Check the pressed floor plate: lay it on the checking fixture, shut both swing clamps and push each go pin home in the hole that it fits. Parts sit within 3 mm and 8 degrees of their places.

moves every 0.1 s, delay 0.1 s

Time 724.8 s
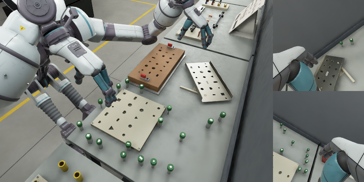C546 R466600346500600500582500442119t521487652i530630654m506630655e382605285 L573622457500600500418500558119t521514652i530370654m506370654e520655537

hold
R500497500 L500497500e499496503
R499490501e499491501 L499490500e498486506
R499481501e498483502 L499481501e497477507
R499475501e499478503 L499474501e497472506
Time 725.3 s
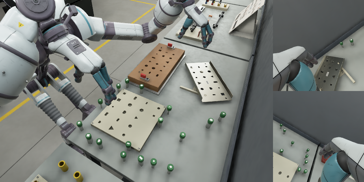C546 R466597346500600500582500442119t521487652i530630654m506630655e382603286 L573619457500600500418500558119t521514652i530370654m506370654e519652538

R499473500e500477503 L499472500e498470505
R500474500e500478503 L500473500e499472504
R501478499e499480502 L501478500e498476504
R501481499e499482502 L501481500e497478504
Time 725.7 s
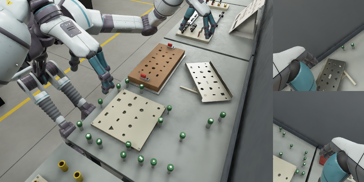C546 R465585346500600500582500442119t521487652i530630654m506630655e382593287 L572607458500600500418500558119t521514652i530370654m506370654e519639540

R501484500e497483501 L501485500e496480505
R501491500e497489501 L501492499e496486506
hold
R500501499
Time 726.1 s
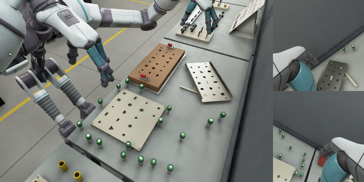C546 R466580346500600500582500442119t521487652i530630654m506630655e381586288 L573602458500600500418500558119t521514652i530370654m506370654e517630542

hold
R500499500
hold
B500501500
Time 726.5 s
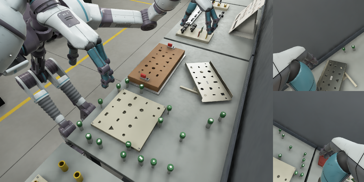C546 R466580346500600500582500442119t521487652i530630654m506630655e381586287 L573602457500600500418500558119t521514652i530370654m506370654e517630542

B500504500
B500507500
B500511500
B500516500
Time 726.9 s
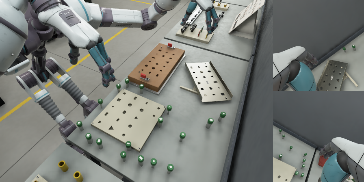C546 R467580347500600500582500442119t521487652i530630654m506630655e382586289 L574602459500600500418500558119t521514652i530370654m506370654e518630543

B500520500
B500523500
B500525500
B500528500
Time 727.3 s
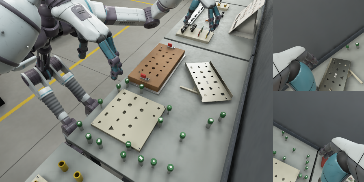C546 R472580355500600500582500442119t521487652i530630654m506630655e386586295 L579602466500600500418500558119t521514652i530370654m506370654e523630550

B500531500
B500533500
B500535500
B500537500
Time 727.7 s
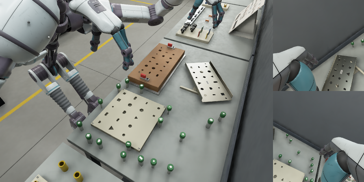C546 R480580366500600500582500442119t521487652i530630654m506630655e394586306 L587602478500600500418500558119t521514652i530370654m506370654e531630561

B500538500
B500538500
B500538500
B500538500
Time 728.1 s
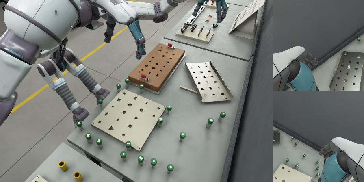C546 R490580380500600500582500442119t521487652i530630654m506630655e403586320 L597602491500600500418500558119t521514652i530370654m506370654e540630574

B500537500
B500536500
B500535500
B500533500
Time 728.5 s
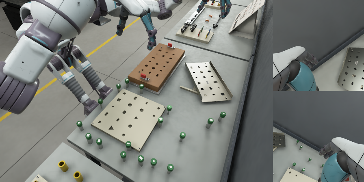C546 R499580393500600500582500442119t521487652i530630654m506630655e413586333 L606602504500600500418500558119t521514652i530370654m506370654e549630587

B500531500
B500528500
B500525500
B500522500
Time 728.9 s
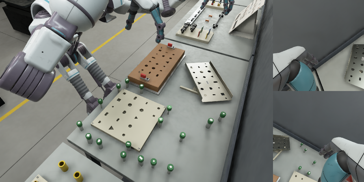C546 R507580404500600500582500442119t521487652i530630654m506630655e421586344 L614602515500600500418500558119t521514652i530370654m506370654e557630599

B500519500
B500515500
B500511500
B500507500
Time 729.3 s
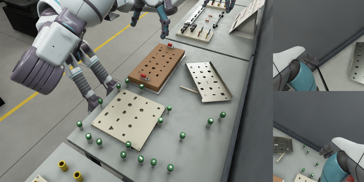C546 R511580410500600500582500442119t521487652i530630654m506630655e426586351 L618602522500600500418500558119t521514652i530370654m506370654e562630605

B500503500
hold
hold
hold
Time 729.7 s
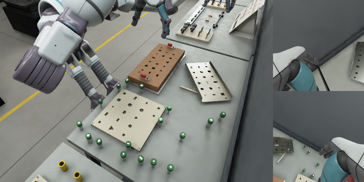C546 R512580411500600500582500442119t521487652i530630654m506630655e427586352 L619602522500600500418500558119t521514652i530370654m506370654e563630607

hold
hold
hold
L500500499500500499500
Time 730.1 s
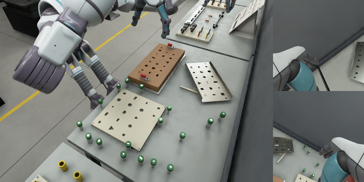C546 R512580411500600500582500442119t521487652i530630654m506630655e427586352 L619602522500600500418500558119t521514652i530370654m506370654e563630607

L501501498501501498500
L502502496503502496500
L504503494504503494500
L504504493505504493500
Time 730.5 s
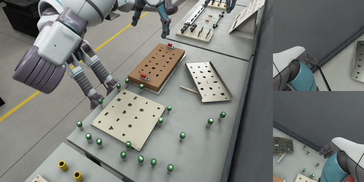C546 R512580411500600500582500442119t521487652i530630654m506630655e427586352 L620602521505600503420502559119t521514652i530370654m506370654e563630607

L505505492506505491500
L506505490507506489500
L506506488508507488500
L506505486510508486500
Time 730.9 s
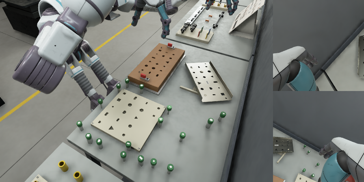C546 R512580411500600500582500442119t521487652i530630654m506630655e427586352 L623604518519597511425507566119t521514652i530370654m506370654e564630606

L506505485511510484500
L506505483512511482500
L506504481514512480500
L505501480515512479500
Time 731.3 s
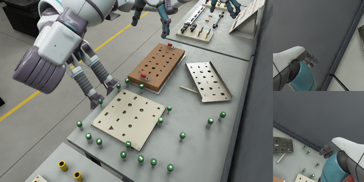C546 R512580411500600500582500442119t521487652i530630654m506630655e427586352 L627606511545586523439511578119t521514652i530370654m506370654e564630606

L503499478515513478500e500497502
L503496475516514476500e500496502
L502492473516515474500e499498503
L501487470514515473500e499499503
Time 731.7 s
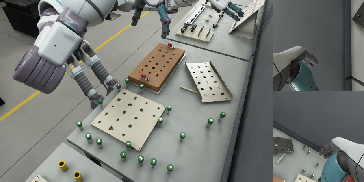C546 R512580411500600500582500442119t521487652i530630654m506630655e427586352 L630603501576558529459508591119t521514652i530370654m506370654e564629605

L501482469512515472500e499498503
L501477469510515471500e499497503
L500474470508514472500e499496504
L499472471506513474500e500496503
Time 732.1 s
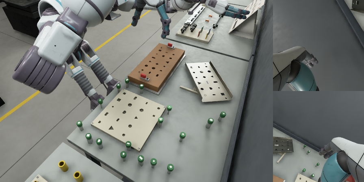C546 R512580411500600500582500442119t521487652i530630654m506630655e427586352 L631593487597517517482504598119t521514652i530370654m506370654e564628605

L497470473504514475500e499494504
L495471474504514475500e498495506
L492473475504514475500e498495506
L489476474505515476500e498496506
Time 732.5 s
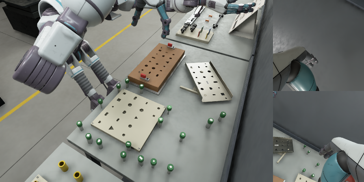C546 R512580411500600500582500442119t521487652i530630654m506630655e427586352 L629579474598479498502500600119t521514652i530370654m506370654e565626606

L485479474506515476500e499495504
L482483475507515476500e499494505
L479490475509516476500e498496506
L476495476511516476500e498496506
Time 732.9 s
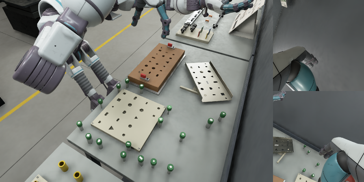C546 R512580411500600500582500442119t521487652i530630654m506630655e427586352 L621569462582448475521486597119t521514652i530370654m506370654e565624607

L473502476512516476500e499495505
L470509476513516476500e500494503
L469514476515516476500
L468518476517516474500
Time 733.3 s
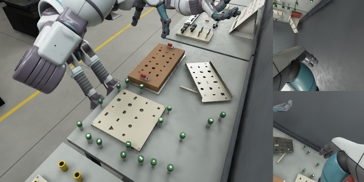C546 R512580411500600500582500442119t521487652i530630654m506630655e427586352 L606570450550431448532459585119t521514652i530370654m506370654e564622609

L466522477518516473500
L466526478518516472500e506490492
L467528479519516470500e508490487
L470532480520516469500
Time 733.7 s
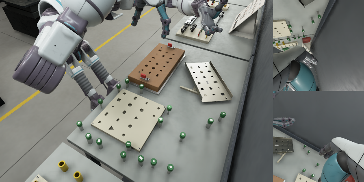C546 R512580411500600500582500442119t521487652i530630654m506630655e427586352 L589581439506436423525427563119t521514652i530370654m506370654e566618607

L475534484521515468500
L480537488521514468500
L487538493522514469500e509478483
L493539497523513470500e509476482
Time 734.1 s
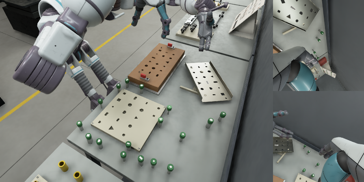C546 R512580411500600500582500442119t521487652i530630654m506630655e427586352 L577598432464469412495406535119t521514652i530370654m506370654e570612600

L501536502523512470500e508476483
L507534507523511471500e507477483
L513529510522511472500e506475483
L516525513522510474500e505477485
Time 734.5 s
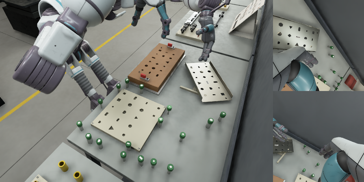C546 R512580411500600500582500442119t521487652i530630654m506630655e427586352 L577616434445519418457410508119t521514652i530370654m506370654e573603593

L518519515521509475500e504475485
L520513517521508476500e503475486
L520507517520508477500e503475486
L519504516518507479500e502479486
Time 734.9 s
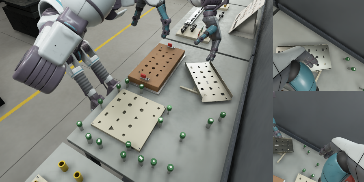C546 R512580411500600500582500442119t521487652i530630654m506630655e427586352 L586626442451561438427432491119t521514652i530370654m506370654e575593587

L519500516517507481500e501480487
L518495515516507482500e500477488
L516493514516506483500e500479488
L514491513515506484500e499480490
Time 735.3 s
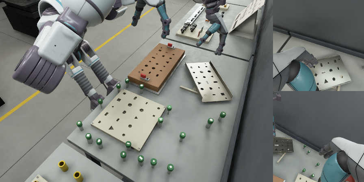C546 R512580411500600500582500442119t521487652i530630654m506630655e427586352 L596626451466586461410459486119t521514652i530370654m506370654e575584583

L513490512513506486500e498481493
L512489511512505488500
L511487510511504489500
L509489509510503490500
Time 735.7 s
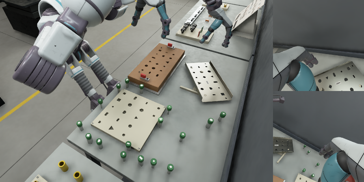C546 R512580411500600500582500442119t521487652i530630654m506630655e427586352 L602622457483597481403480488119t521514652i530370654m506370654e574576580

L508489508509503491500
L507491508508503492500
L506491506507502493500e498489496
L504493505506501495500e498489496
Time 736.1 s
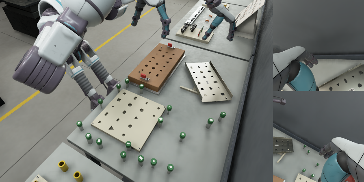C546 R512580411500600500582500442119t521487652i530630654m506630655e427586352 L606618462495600494401494490119t521514652i530370654m506370654e573571578

L503494504504501496500
L502496503503501498500
L502498502502500499500
hold
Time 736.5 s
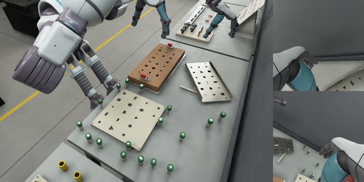C546 R512580411500600500582500442119t521487652i530630654m506630655e427586352 L608615463500600500400500492119t521514652i530370654m506370654e573568577

hold
hold
R510510507500497500500t500502501i500498501m500498500e497494500 L503507495t500498501i500502501m500502500
R521521515500494500500t500505501i500495501m500494500e497488501 L507514491t500496501i500505501m500505500
R531531520500491500500t500508501i500492501m500491500e497482502 L510520487t500496501i500504501
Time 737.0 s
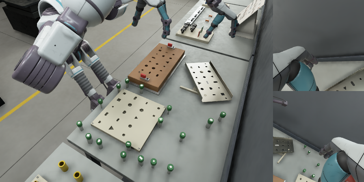C546 R513582412500600500583500444119t521487652i530629654m506630654e426585352 L609616463500600500400500491119t521513652i530371654m506370654e573568576

R537538523501489500500t500508501i500494500m500494500e504488503 L512522486t500495501i500505500m500506500
R540539524501489499500t500506500i500493500m500494500e517502504 L513522483t500494500i500505500m500505500
R541541525501488499500t500506500m500494500e528517505 L514527483t500493500i500506500m500506500
R542541525501488499500t500507500i500493500m500491500e531522507 L514526480t500492500i500505500m500508500e502503490
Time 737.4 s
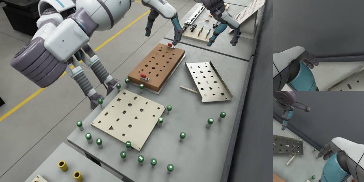C546 R528597421499600500590501456104t522496653i530620655m506622654e430581354 L613626457500600501400500491109t522507653i530378655m506377654e575572569

R541542526501488499500m500490500e532524508 L513528480i500506500m500506500e504510481
R542543527501488498500t500507500i500493500m500489500e534526510 L514526479t500495500i500507500m500507500e506517478
R544542528500489498500t500508500i500491500m500489500e535526513 L515526480t500494500i500509500m500506500e504515478
R543541527500489499500t500511500i500489500m500489500e534526514 L512526481t500491500i500510500m500508500
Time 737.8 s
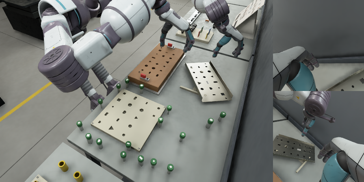C546 R546614432498600500596502473088t522503653i530613655m506610654e445590358 L619637448500600501400500491093t522499653i530386655m506385654e577576560

R541540526501488499500t500511500i500489500m500495500e531526515 L510527484t499490500i500505500m500509500
R540541523501488499500t500510500i500489500m500495500e528526515 L508527487t500489500i500504500m500511500
R538542522501489498500t500510500i500490500m500494500e526525516 L508527491t500490500i500506500m500505500
R535543521501490498500t500509500i500489500m500491500e522525515 L506527494t500491500i500509500m500505500
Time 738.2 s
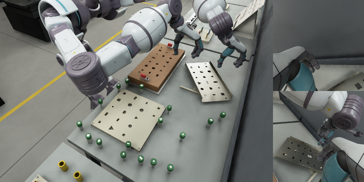C546 R564632443498600500600502490064t522516653i530599655m506601655e459600365 L624649441500600501400500491073t521488653i530394655m506396654e578582552

R532543521500491498500t500509500i500495500m500489500 L505526496t500497500i500511500m500506500
R527545519500492499500t500509500i500495500m500489500 L503521498t500496500i500510500m500509500
R522545517500493499500t500510500i500494500m500494500 L500517500t500497500i500505500m500511500
R515539512501495499500t500503500m500495500e509522510 L500512500t500493500i500505500m500510500
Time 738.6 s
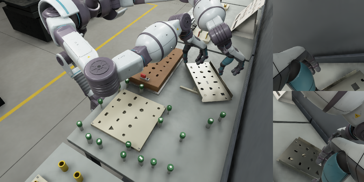C546 R578650452498600500600502504042t522527653i530590655m506588655e469611372 L626660439500600501400500491056t522481653i530406655m506403654e578587549

R509530508t500503500i500494500m500496500e504517506 L499510500t500491500i500506500m500505500
R504521504i500498500m500498500e501512503 L499508500t500489500m500505500
R500514501500500499500t500509498i500495499m500497499 L499507500t500491500i500506500m500505500
R499507500t500502500i500499500m500499500 L499504500t500496500i500505500
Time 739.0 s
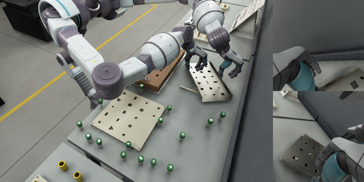C546 R583664456498600501600501508031t522532653i530583655m506583655e472618375 L626664439500600500400500491039t522472653i530413655m506413654e579589549

Rt500503499i500497499m500498499 Lt500500499i500502500m500501500
Rt500506499i500495499m500497500 L500500500t500495499i500504499m500502500
Rt500499500i500501500m500500501 Lt500499500i500501500
R500501500m500501501 Lt500499500i500502500m500501500
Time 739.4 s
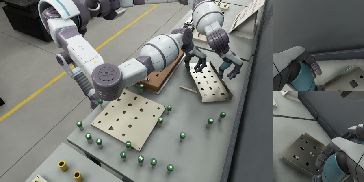C546 R582666456499600501600501508023t522537652i530579654m506581654e471619375 L626665439500600500400500491030t522467653i530417655m506416655e579589548

R500503500 L500503500t500495499i500505499m500502499
R499506499500499499500 L499506499t499500500i501500500m499500500
R499510499 L499510500i500499500
R499512499 L499513500t500503501
